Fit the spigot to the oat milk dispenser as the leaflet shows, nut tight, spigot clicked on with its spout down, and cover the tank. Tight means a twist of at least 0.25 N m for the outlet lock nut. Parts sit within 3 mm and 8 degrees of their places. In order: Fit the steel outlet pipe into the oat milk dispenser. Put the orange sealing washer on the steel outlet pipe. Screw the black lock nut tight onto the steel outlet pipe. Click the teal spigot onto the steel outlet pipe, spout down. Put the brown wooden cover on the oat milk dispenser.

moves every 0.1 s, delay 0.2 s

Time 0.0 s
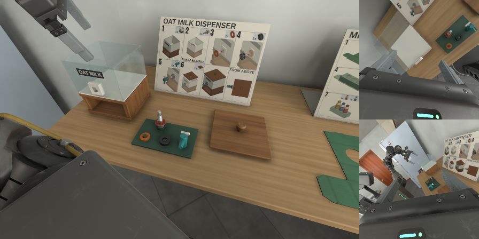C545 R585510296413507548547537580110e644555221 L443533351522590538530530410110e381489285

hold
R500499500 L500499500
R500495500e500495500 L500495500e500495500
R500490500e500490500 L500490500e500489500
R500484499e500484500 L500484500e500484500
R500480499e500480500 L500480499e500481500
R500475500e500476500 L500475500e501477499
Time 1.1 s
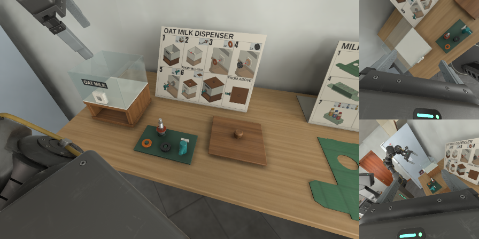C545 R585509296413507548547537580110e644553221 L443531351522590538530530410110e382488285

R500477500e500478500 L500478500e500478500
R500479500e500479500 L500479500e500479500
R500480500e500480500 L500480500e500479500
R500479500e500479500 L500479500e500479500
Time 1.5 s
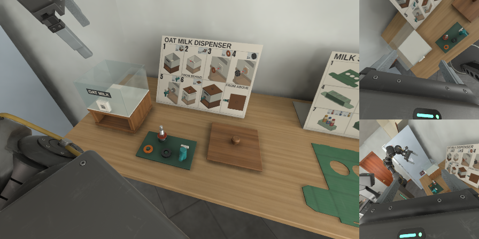C545 R585508296413507548547537580110e644553221 L443531351522590538530530410110e382487285

R500478500e500479500 L500478500e500479500
R500479500e500479500 L500478500e500479500
R500480500e500480500 L500480500e499479500
R500478500e500478500 L500479500e499478500
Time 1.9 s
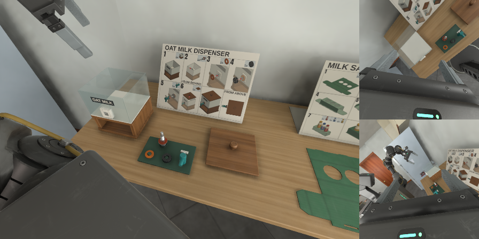C545 R585508296413507548547537580110e644553221 L443531351522590538530530410110e382487285

R500477500e500477500 L500478500e499478500
R500477499e500477500 L500477500e500478500
R500479499e500480499 L500479500e499479500
R500478500e500479500 L500478500e500478500
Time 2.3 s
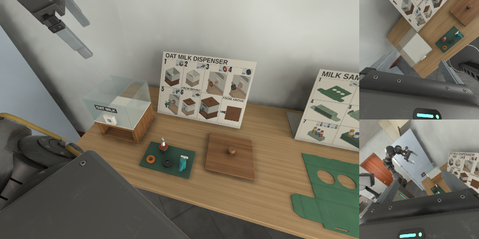C545 R585508296413507548547537580110e644553221 L443531351522590538530530410110e382488285

R500479500e500479500 L500479499e499479500
R500478500e500478500 L500477499e500478500
R500478500e500478499 L500478500e500478500
R500478500e500478500 L500478500e500478500
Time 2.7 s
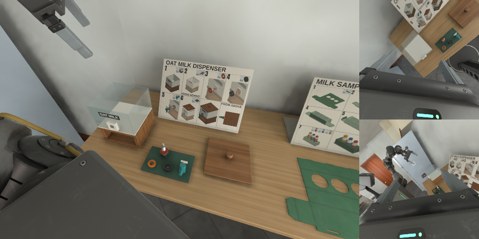C545 R585508296413507548547537580110e644553221 L443531351522590538530530410110e382488285

R500480500e500479500 L500480500e499479501
R500483500e500482499 L500483500e497481502
R500487500e500487498 L500488500e497485502
R500493500 L500493500e498491501
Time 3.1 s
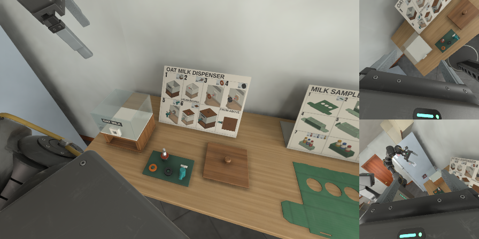C545 R585508296413507548547537580110e644553221 L443531351522590538530530410110e382488285

hold
L500499500
hold
hold
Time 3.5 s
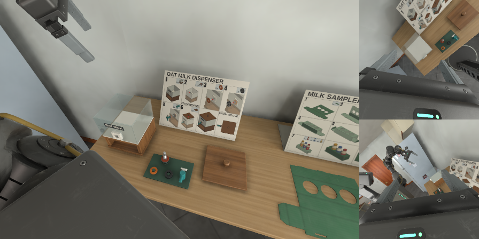C545 R585510296413507548547537580110e644555221 L443533351522590538530530410110e381489286

hold
B500500498
B498500493
B496500486
B494500477
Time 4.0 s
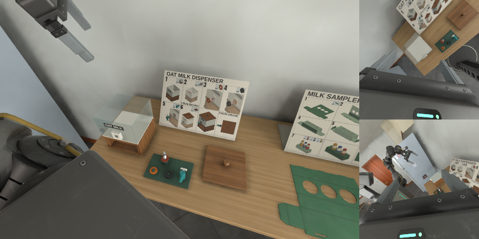C545 R585510296413507548547537580110e644555221 L443533351522590538530530410110e381489285

R500499497 B493500469
L501499499 B491500462
B489500455
B487501448
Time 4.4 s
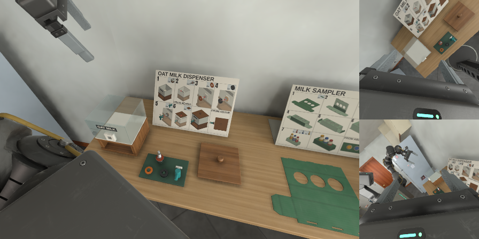C545 R585510295413507548547537580110e644555223 L443533351522590537530530410110e381489284

B486501442
R500499498 L500499499 B484501437
B482501431
B482501427
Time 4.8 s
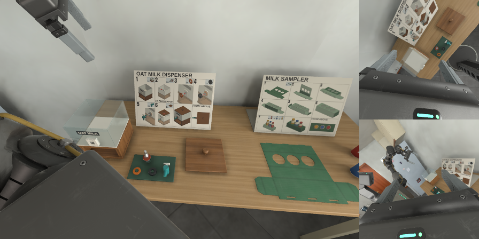C545 R585510295413507548547538580110e645555225 L443533351522590537530530409110e380488284

R500500499 B481501422
L501500500 B480502418
B479502415
B478502414
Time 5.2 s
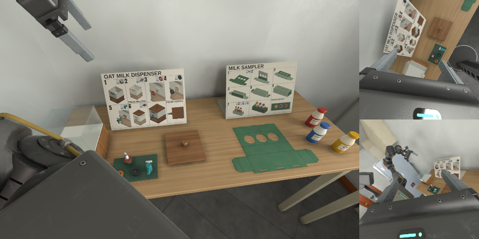C545 R585510295413507548547537580110e645555226 L444533351522590537530530410110e380488283

B478502413
R499499499 B478502411
B478502412
B478502412
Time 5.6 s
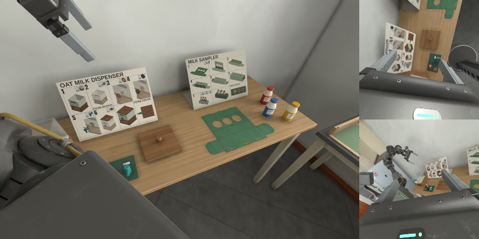C545 R585510295413507548547537580110e645555226 L444533351522590537530530410110e380488283

B479502414
B479502415
B480502420
B480502423
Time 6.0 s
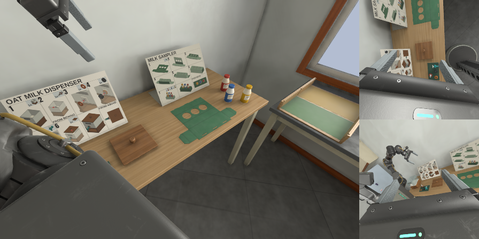C545 R585510295413507548547537580110e645555226 L444533351522590537530530409110e380488283

B481502426
B483501432
L499500500 B485501437
L499500501 B486501443
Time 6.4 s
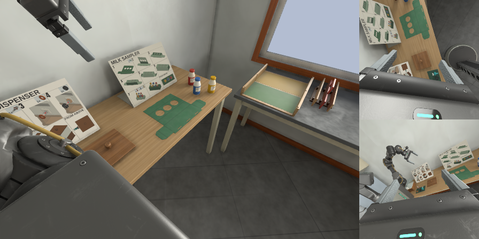C545 R585510295413507548547537580110e645555225 L444533351522590537530530410110e380488284

R499500502 B487501447
B489501454
L499500499 B491501462
B492501470
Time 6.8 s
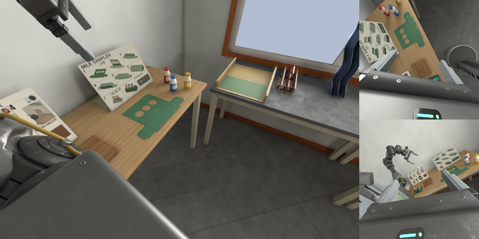C545 R585510295413507548547537580110e644555224 L444533351522590537530530410110e380488284

B494501477
L499500501 B496501484
R499500502 L498500500
B496501502
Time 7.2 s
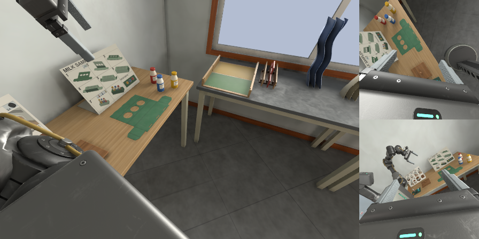C545 R585510295413507548547537580110e644555222 L444533351522590538530530410110e381488285

B490500513
L499500500 B480500526
B471499541
L495499495 B462499553
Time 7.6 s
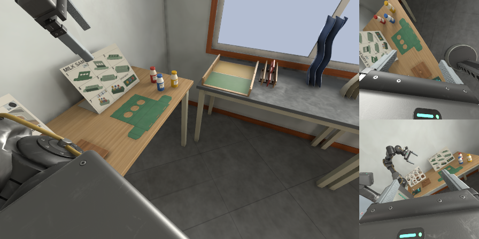C545 R585510296413507548547538580110e644555219 L443533351522590537530530409110e381488286

R495498497 L495499496 B454498564
R496499499 B447497571
L498499498 B442496579
B438495584
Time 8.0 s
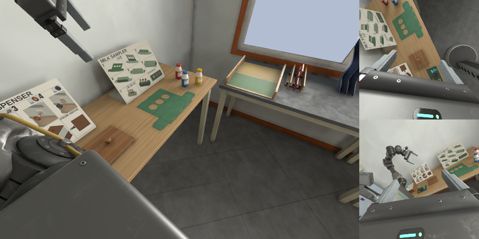C545 R585510296413507548547538580110e646555219 L443533351522590537530530409110e384489290

B436494586
B435494586
B434494585
B436494581
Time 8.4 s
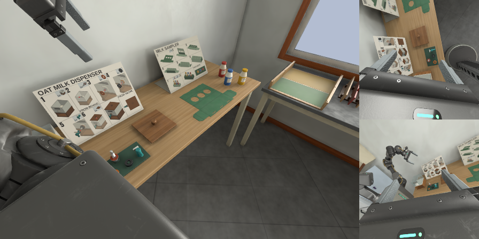C545 R585510296413507548547538580110e644555221 L443533351522590537530530409110e381489285

B440495577
B444495570
B450496562
B457497552
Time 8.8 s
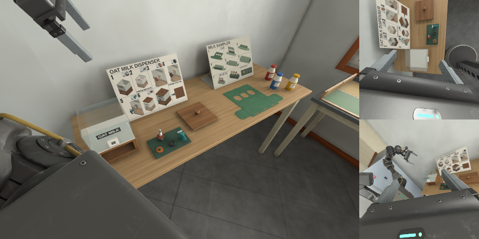C545 R585510296413507548547537580110e646555220 L443533351522590538530530410110e385489290

L503500501 B466497541
R505501501 B474498531
L504500502 B484498518
R504501501 L504500503 B493499507
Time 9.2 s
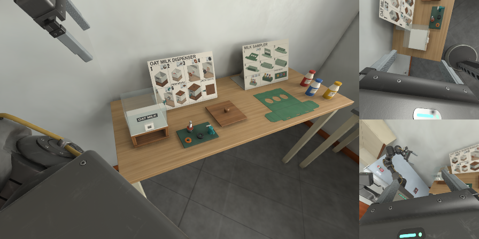C545 R585510296413507548547537580110e646555221 L443533351522590538530531410110e383489288

L505500503 B501499509
B506499522
L501501502 B510499540
L497501501 B514499556
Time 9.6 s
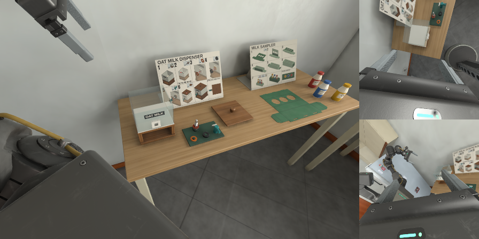C545 R585510296413507548547537580110e644555220 L443533351522590538530531410110e381489286

R496500502 B517500567
B519500575
R500500502 L499500500 B520500580
B521500582
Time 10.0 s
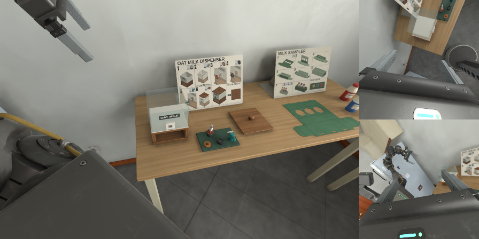C545 R585510296413507548547537580110e644555216 L443533351522590538530530410110e382489288

R500500500 B520500581
B519500576
B516500567
B513500554
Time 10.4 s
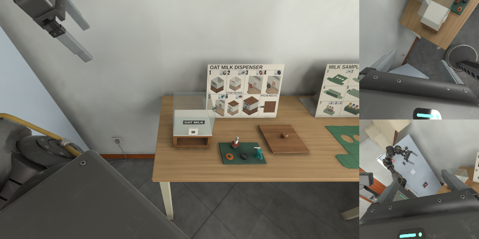C545 R585510296413507548547538580110e643555216 L443533351522590537530530410110e381489287

L501499499 B509500539
R501499496 B505499520
L502499498
L502499499
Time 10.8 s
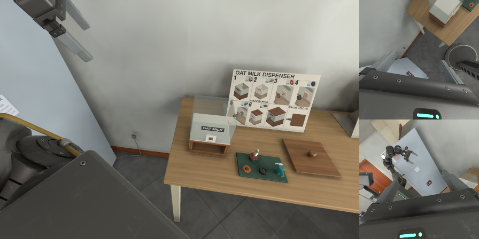C545 R585510296412507548547538580110e644555219 L443533351522590537530530409110e381489285

R501500498
hold
L500501501
hold
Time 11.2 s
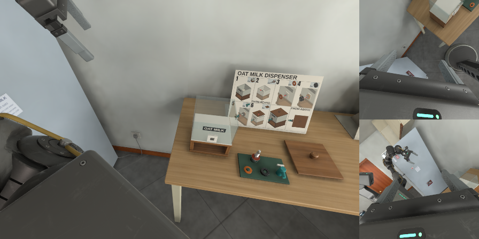C545 R585510296413507548547537580110e644555221 L443533351522590538530530410110e381489286

hold
hold
R501507504500502500460 L501502501499498498460 B500500500
R501516510501504500460 L502505503498496495460
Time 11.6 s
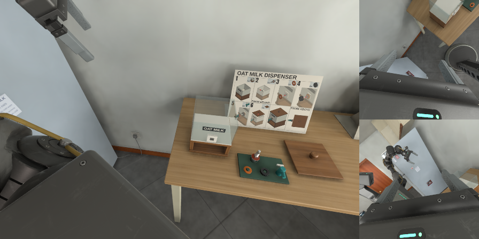C545 R585510296413507548547537580110e644555221 L443533351522590538530530410110e381489286

R502530518501508499460 L503508506496493492460
R503541524502510499460 L504511508494490489460
R504549527501512498467 L505513510493488486460
R504552527501513498500 L505514510492487485467
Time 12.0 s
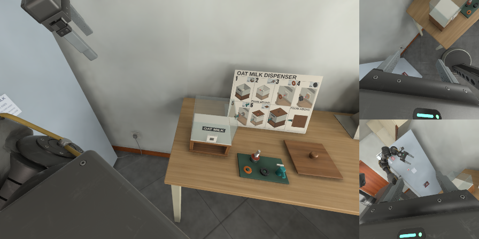C545 R585518300416507555553536577076e644559220 L444535353526590536538524411086e379491288

R504553526501513497500 L505514510492487485500
R504555525500512496500 L506513509492487486500
R504555524499512495500 L509514509491487487500
R503556523498512494500 L511515509490488487500
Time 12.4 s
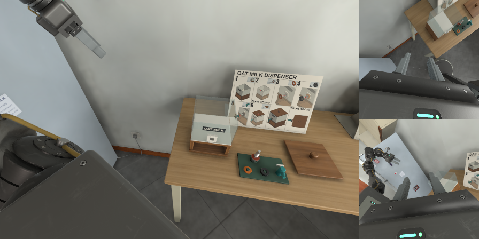C545 R587539311427509568567533567050e643573217 L446541357539587532557505418046e374500295

R503557521498512494500 L513515509489488487500
R503558520498512494500 L513515509489488487500
R502559518497512493500 L514515508489488487500
R502559517496511492500 L515515508489489487500
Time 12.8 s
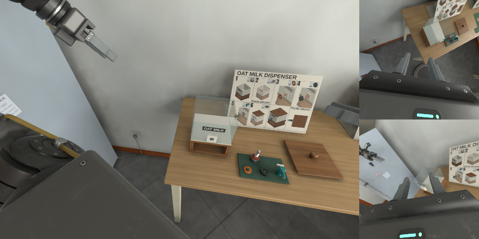C545 R588562320440516578579529554050e640584215 L451547360549583527569482430046e371510303

R501558515495510492500 L517515507488489488500
R501559514494509492500 L519515507486489489500
R500559512493509491500 L521515507486490489500
R501560511493509490500 L522515507486490489500
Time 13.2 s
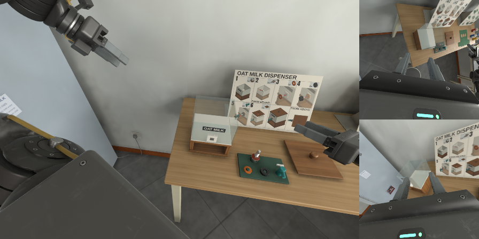C545 R589586327454526585589522541050e636594215 L457553364559578522574459446046e370522311

R500560509493508490500 L524515506485490490500
R499560507492507490500e483523505 L525515505485491490500
R498560506491507490500 L527514504484491491500
R497559505491506490500 L529513503484491492500
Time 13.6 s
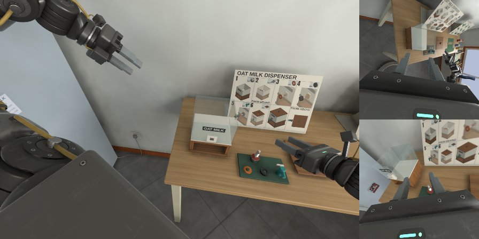C545 R589610331468539586595513529050e630602216 L466559366567572515573439467046e372531320

R497553503491505490500 L528512502485492493500
R498546501492504491500 L524511502487494493500
R498530501495503494500 L516506501491496495500
R499516500497502497500 L508503500495498498500
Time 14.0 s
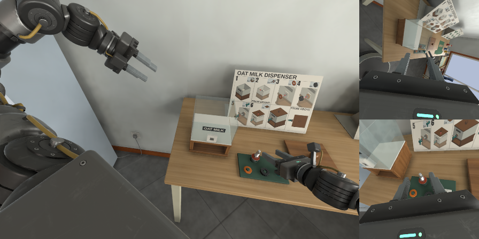C545 R588632333481553582598503521050e624610218 L477564367574567508568427490046e376540329

R500505500
hold
hold
hold
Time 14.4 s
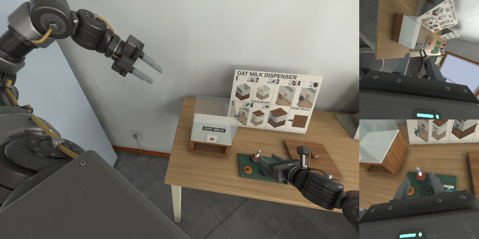C545 R588638334485557581598500518050e621613219 L481566368575565506566425497046e379546334

R499503504500500500486 L505501499498499499500
R497507511 L512504499495497497500
R495514519 L522507499489496496500e519528522
R494518525 L530510499485495496500
R495517523 L536510498482494496500
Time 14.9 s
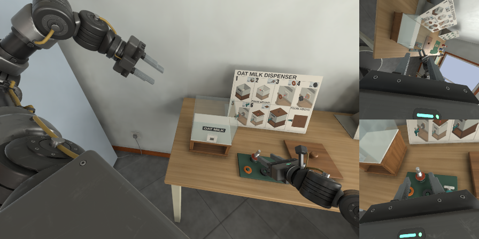C545 R587640336485557581598500518040e620613221 L483566367576564505564423500046e380548336

R496513518 L539511497481493496500e530522524
R498507509500500500500 L540510493481494497500
R499502503 L539508490482494497500
L536507490484495498500e529514517
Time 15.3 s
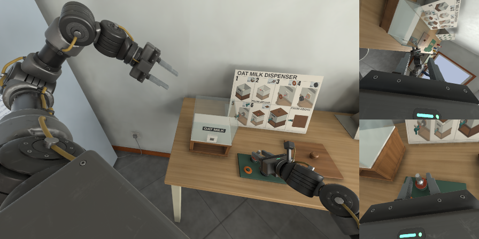C545 R585646344485557581598500518036e615615227 L496571366580560497559423524046e393561346

R500501500500500500464 L530506493487496500500e523506513
R500501500 L519503496492498500500e514501508
L508501497496499500500
hold
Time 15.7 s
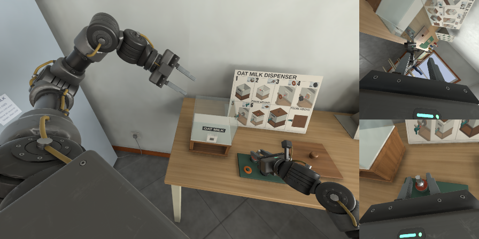C545 R585647345485557581598500518036e614615229 L510574363582557489555429544046e404566353

hold
hold
hold
hold
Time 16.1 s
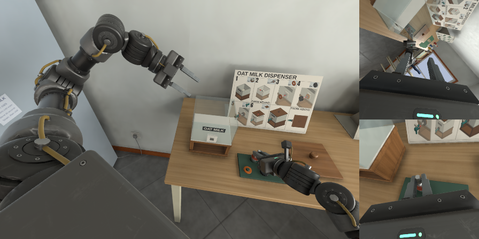C545 R585647345485557581598500518013e614615229 L512574363582556488555431547046e406566354

hold
hold
L500500500
R500497500 L504501499499500500500
R500493500 L510502498496499500500
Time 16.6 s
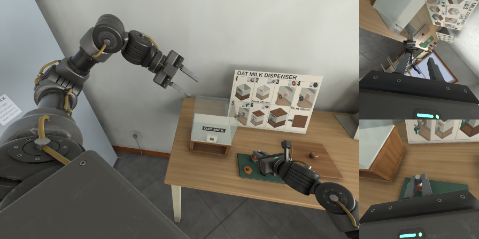C545 R585647345485557581598500518013e614615229 L512574363582556488555431547046e406566354

R500486500 L520503494491498500500
R500479500 L531505489486497501500
R499471499501501501500 L540506484483496502500e538508515
R498466497502502504500 L545507480481495504500e541504515
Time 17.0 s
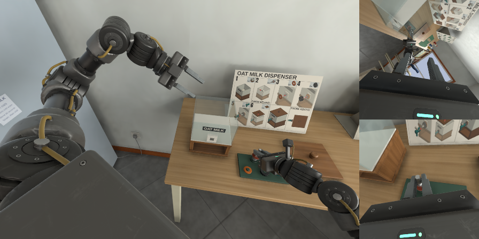C545 R585644345485557581598500518013e615614229 L518575361582555485554435554046e409568356

R495461493505503508500 L546506477481495505500
R493455490507506512500 L547506475482495506500e547503512
R491452488509507514500 L546506473483495507500e546499510
R490450487510508515500 L545506471483495508500e548497508
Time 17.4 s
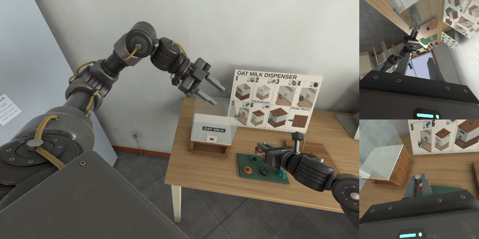C545 R584629343484552584599506515013e618611229 L535578353580555475553455572046e426570361

R491451487511508516500 L540506472485495508500
R491450487511508516500 L532505477488496507500
R491450487511508516500 L521503485492497504500
R491449487510508516500 L509501493496499502500
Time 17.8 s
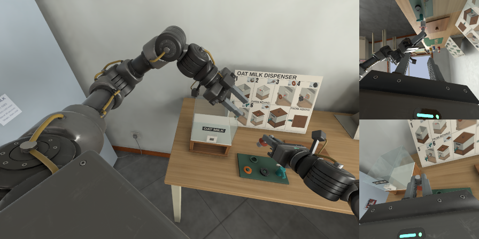C545 R580610338484537592596526506013e618613225 L553581342576557468552478583046e445571365

R490451487510508516500
R491455488509507514500
R493465490508506511500
R497477494505504507500
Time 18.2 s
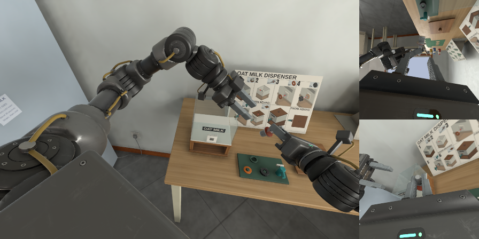C545 R576590333488521597589546501013e617615223 L557581339574558466551484585046e452571365

R499489497503502504500
hold
hold
hold
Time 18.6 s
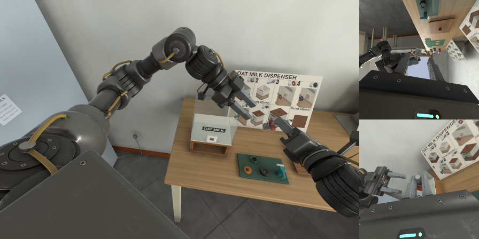C545 R575582331491514599584554500013e615616225 L556581339574558466551484585046e452571365

L504503498500500500490
L510508495
R500500500 L519515490
L525519488
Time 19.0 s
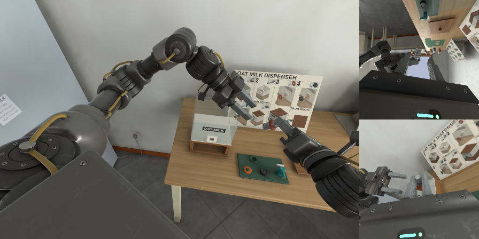C545 R575582331491514599584554500013e615616225 L558582339574558466551484585045e452571365

L526520487
L523518489
L515512492500500500500
L509507496
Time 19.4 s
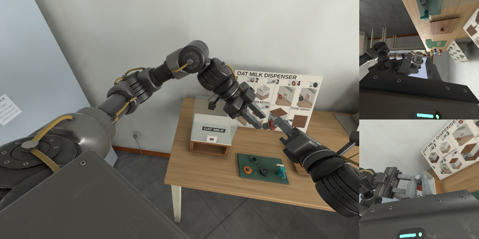C545 R575582331491514599584554500013e615616225 L567589334574558466551484584036e460576363

L504502498
L501501499
hold
hold
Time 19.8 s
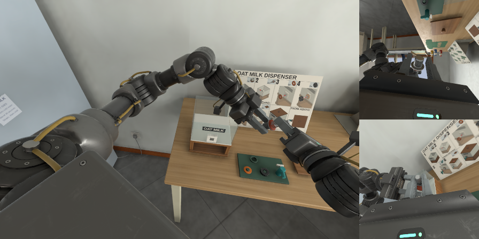C545 R575582331491514599584554500013e615616225 L570592333574558466551484584036e464578362

L500500500500500500464
hold
hold
hold
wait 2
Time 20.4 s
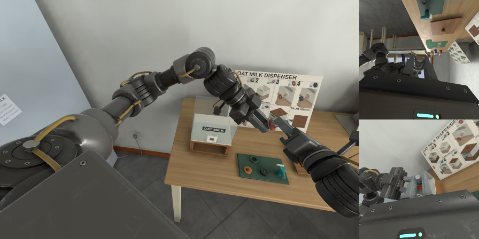C545 R575582331491514599584554500013e615616225 L570592333574558466551484585021e464578362

hold
hold
R500500500500500500515
R500500500500500500513
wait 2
R500499496500500500509
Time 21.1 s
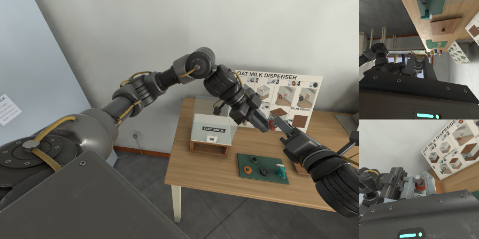C545 R575582331491514599584554500028e615616225 L570592333574558466551484584021e464578362

R501498489
R501499482498500500520 L499499500
R501503478496500499500 L499499501501501501500
R500512482491499498500 L496501504503503502500
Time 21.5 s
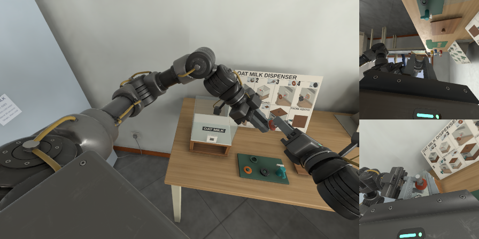C545 R575582329491514599584554500035e616616223 L570592333574558466551484584021e464578362

R500523492486498497500 L493503508505507503500e500486504
R500530501482498497500 L488505513507511505500e497473507
R500534506479498497500 L485505518510514507500e497462508
R500534507478498497500 L483505520511515508500e500458507
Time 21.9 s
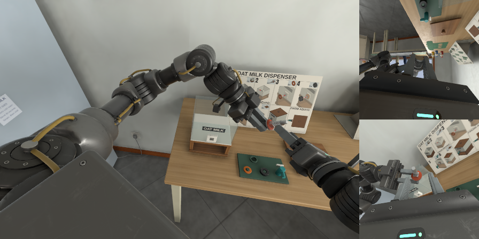C545 R575586323491524597585552495046e626605223 L569593334571561465555482581021e464575363

R500534506479498496500 L483505519511515508500e501459504
R499534505479498496500e501460531 L483505519512515508500e504457503
R499533504479499496500e501455529 L483505520512515508500e505456500
R500533504479499496500e498454528 L483505520512515508500e508457498
